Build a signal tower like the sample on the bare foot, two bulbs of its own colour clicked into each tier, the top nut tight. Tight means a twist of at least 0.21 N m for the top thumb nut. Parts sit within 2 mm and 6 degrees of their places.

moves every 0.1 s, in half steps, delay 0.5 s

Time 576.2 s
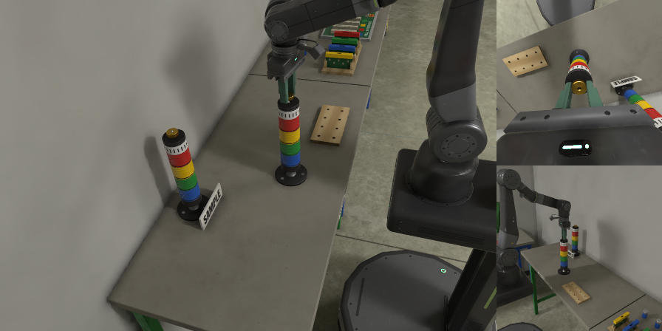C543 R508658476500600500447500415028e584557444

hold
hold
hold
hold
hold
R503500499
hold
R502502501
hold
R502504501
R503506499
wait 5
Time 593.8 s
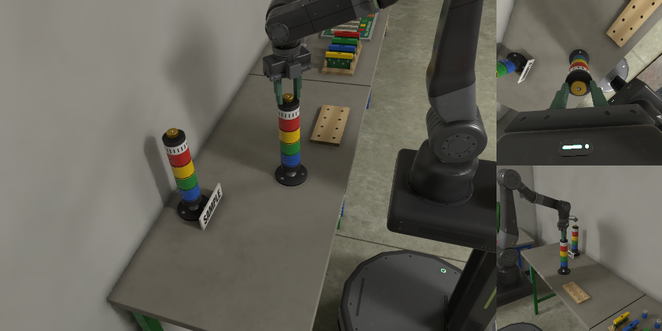C543 R509659476500600500582500557041e584557444

R502498501500398500500
R502498501502398501500
R500500500500398500500
R501500498500398500500
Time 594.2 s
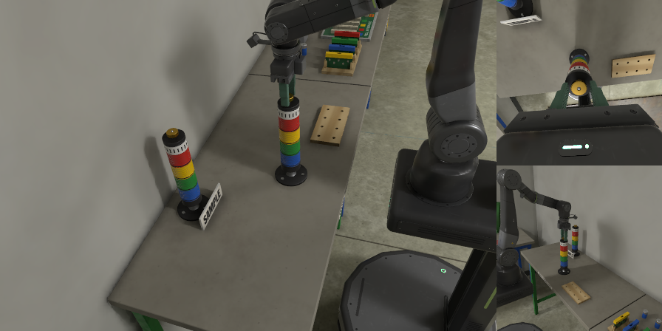C543 R509659476500600500519500598041e584557444

R500500500500400500500
R503498499500400500500
R503498499500398500500
R502498501499398502500
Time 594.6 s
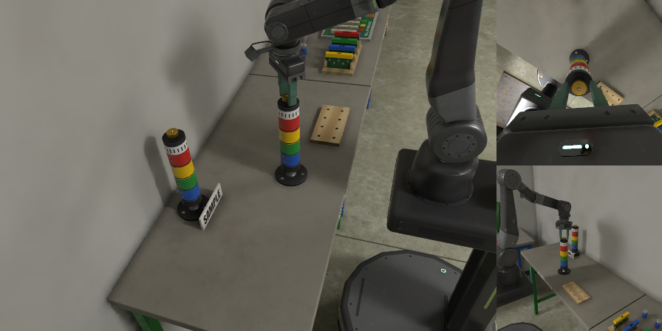C543 R509659476500600500444500583041e584557444

R500500500499398502500
R502500501500398500500
R502500501500400500500
R500498500500400500500
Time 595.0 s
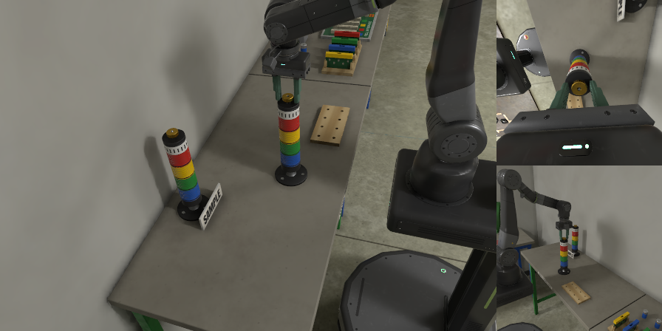C543 R509659476500600500402500520041e584557444

R501498498500410500500
R503500499499436502500
R502500501499462502500
R502498501500484500500
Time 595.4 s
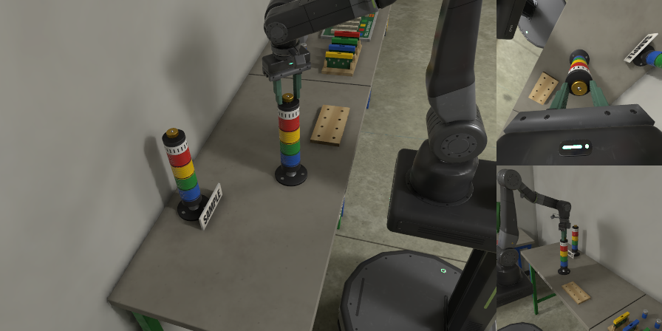C543 R509659477500600500416500445041e583557444

hold
hold
R501500498500500500460
hold
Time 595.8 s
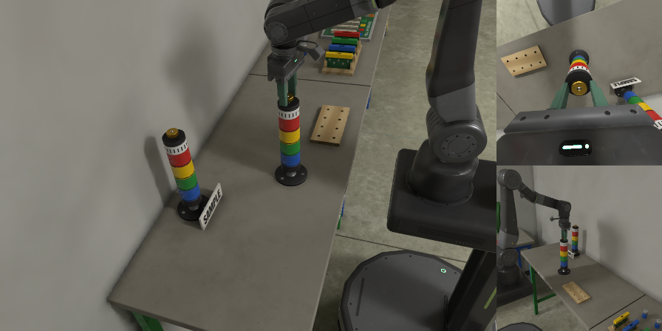C543 R509659476500600499454499411041e584557444

hold
hold
hold
hold
hold
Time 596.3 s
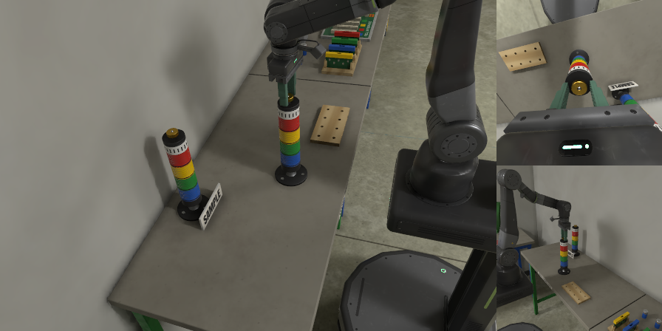C543 R508659476500600500456500410041e583557444

hold
R502498501500518500500
R503500499500538500500
R503500499500564500500
R503500499500588500500
R503500499500600500500
R501500498500602500500
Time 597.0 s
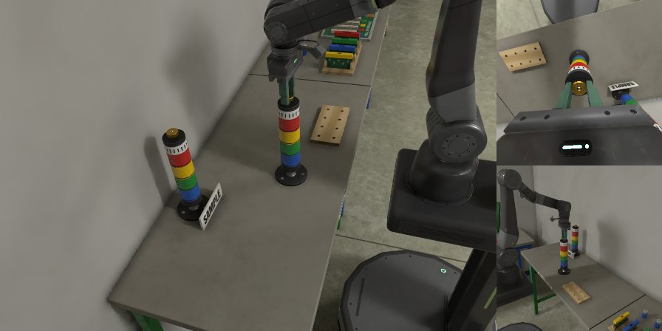C543 R508659476500600500454500411028e583557444

R503500499500602500500
R503500499500602500500
R503500499500602500500
R503500499501602498500
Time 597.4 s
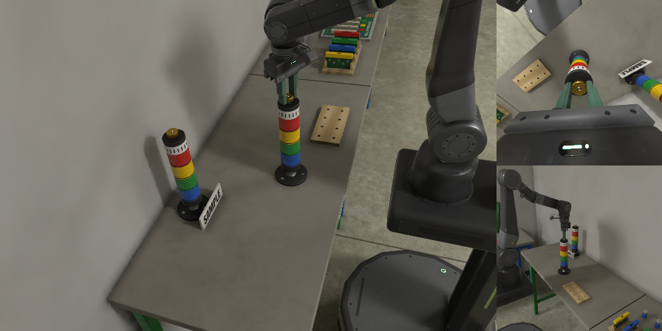C543 R509659476500600499414500449028e584557444

R503500499501600498500
R503500499500600500500
R503500499500602500500
R501500498500602500500
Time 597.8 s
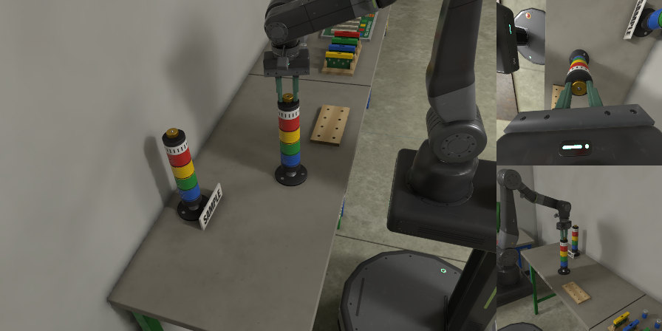C543 R509659476500600500403500524028e584557444

R501500498500602500500
R501498498500602500500
R503498499500602500500
R503498499500602500500
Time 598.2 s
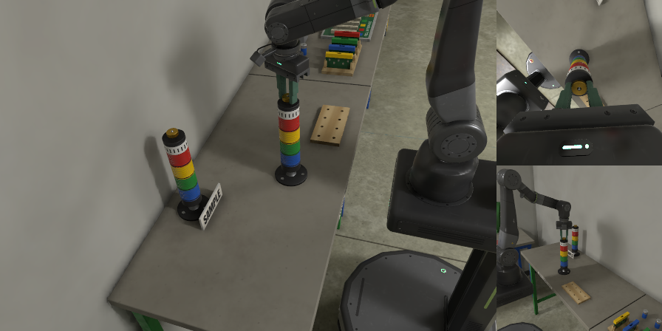C543 R509659476500600500448500585028e584557444

R503498499500602500500
R503500499500600500500
R503500499500600500500
R503500499500602500500
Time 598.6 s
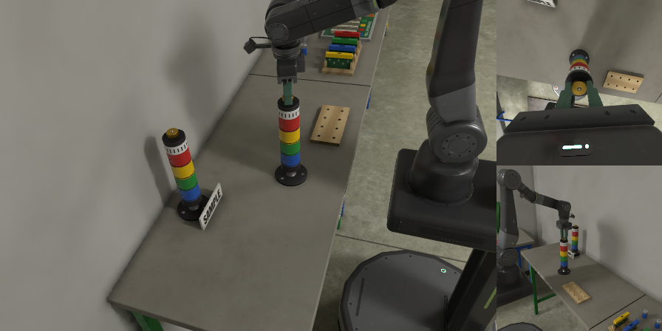C543 R509659476500600500523500597028e584557444

R501500498500602500500
R501500498500602500500
R500500500500602500500
R500500500500602500500
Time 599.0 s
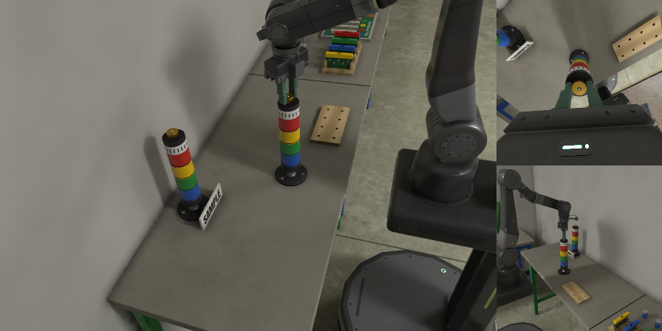C543 R508659476500600500589500545028e584557444

R502500501500602500500
R503500499500602500500
R503500499500600500500
R503498499500596500500
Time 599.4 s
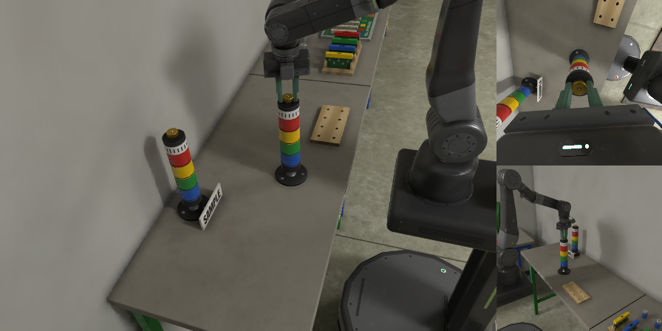C543 R508659476500600500598500478028e584557444

R503498499500576500500
R502498501500550500500
R502498501500524500500
hold
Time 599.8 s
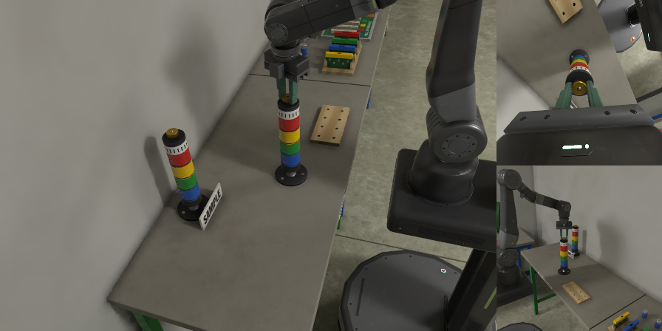C543 R508659476500600500554500416028e584557444

hold
R503498499500500500515
R503498499500500500513
hold
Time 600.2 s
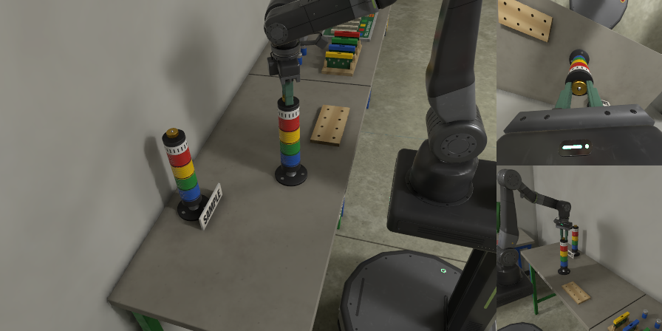C543 R508659476500600500507500400028e584557444

hold
R500500500500496500500
R500500500500484500500
R502500501500464500500
R503500499500436500500
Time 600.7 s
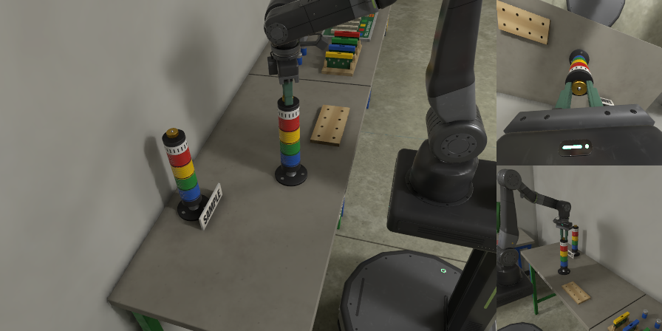C543 R508659476500600500506500400039e584557444

R503498499499412502500
R503498499499400502500
R502500501500398500500
R500500500500398500500
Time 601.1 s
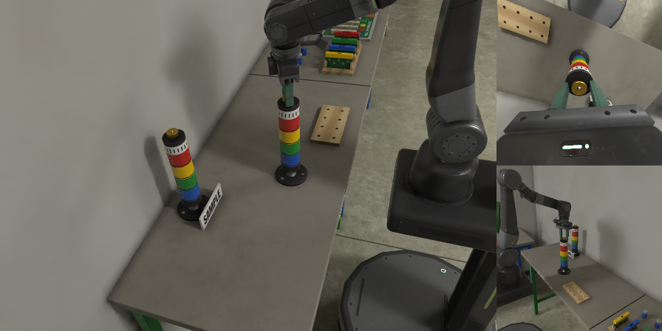C543 R508659476500600500515500401041e584557444

R500500500500398500500
R501498498500398500500
R501500498500400500500
R502500501500400500500
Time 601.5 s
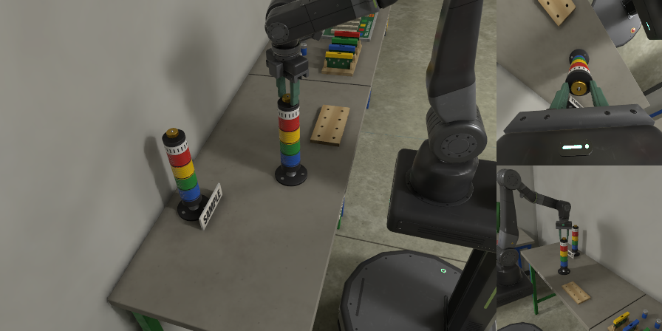C543 R509659476500600500574500432041e584557444

R502500501500398500500
R501498498500398500500
R501498498500398500500
R502500501500398500500
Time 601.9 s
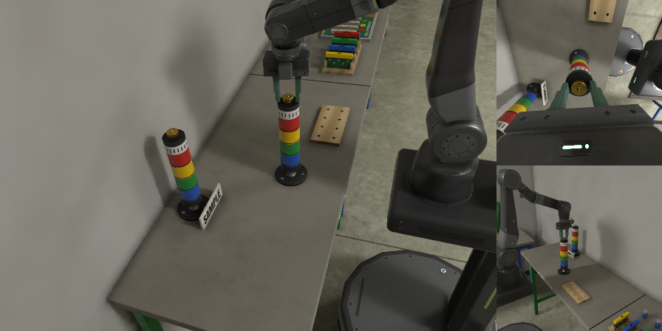C543 R508659476500600500600500504041e584557444

R502500501500400500500
R502498501500400500500
R502498501500398500500
R502500501500398500500
